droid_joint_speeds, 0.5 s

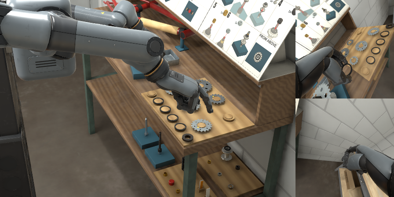R joints 64 147 -75 140 -96 36 -134, 378 -388 363, 9 -3 -100, 94 -34 9, 0, tips 35 77 95, 30 110 121, 6 40 65, -13 38 60. L joints -16 55 -17 131 27 -56 27, 443 269 145, -1 0 -100, -97 26 1, 37, tips 17 -16 123, 26 -70 125, 6 -69 125, -13 -42 59. Torso joints 794. Base. Camera 53 -1368 1094, 19 81 -56, 97 -22 0

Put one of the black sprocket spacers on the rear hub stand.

[0.00, 0.00, 0.00, 0.00, 0.00, 0.00, 0.00, 1.00, 0.000, 0.000, 0.000, 0.000, 0.000, 0.000, 0.000, 0.000, 0.000, 0.000, 0.000, 0.000, -0.28, 0.31, 0.57, -0.07, 0.66, 0.18, -0.35, 0.77, 0.000, 0.000, 0.000, 0.000, 0.000, 0.000, 0.000, 0.000, 0.000, 0.000, 0.000, 0.000, 0.000, 0.000, 0.000, 0.000]
